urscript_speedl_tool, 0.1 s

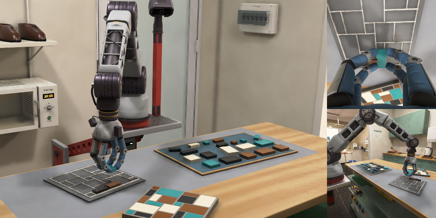R -159 505 1340, 0 100 1, 68 0 74, 17, tips 18 -16 146, 18 17 146, -18 17 146, -18 -16 146. Camera 570, 1 23 97, 100 -2 0

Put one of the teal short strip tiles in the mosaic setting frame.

speedl(in_tool([0.000, -0.001, 0.061, 0.00, 0.00, 0.00]), a=5)
rq_move(251)
set_thumb([0.000, -0.010, 0.005])
set_index([0.000, 0.013, 0.003])
set_middle([0.000, 0.012, 0.006])
set_ring([0.000, -0.011, 0.005])
